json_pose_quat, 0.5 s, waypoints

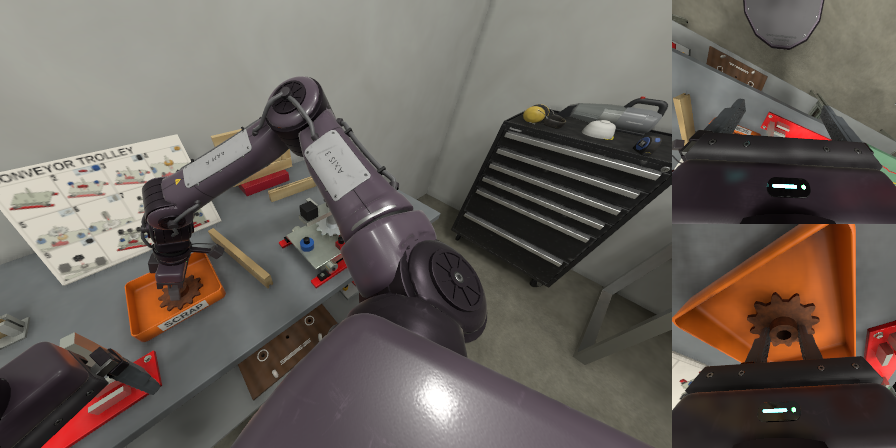R 597 -163 28, 24 24 -94, -71 71 0, 39. L 319 29 223, 0 0 -100, 0 100 0, 110. Camera 95 -75 537, 34 -65 -68, -89 -46 0
{"right": {"position": [0.597, -0.163, 0.028], "rotation": [0.160, -0.376, 0.910, 0.068], "gripper": 0.039}, "left": {"position": [0.319, 0.029, 0.223], "rotation": [0.001, 0.000, -1.000, -0.001], "gripper": 0.110}}

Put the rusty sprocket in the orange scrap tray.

{"right": {"position": [0.597, -0.163, 0.026], "gripper": 0.062}, "left": {"rotation": [0.001, 0.000, -1.000, 0.000]}}
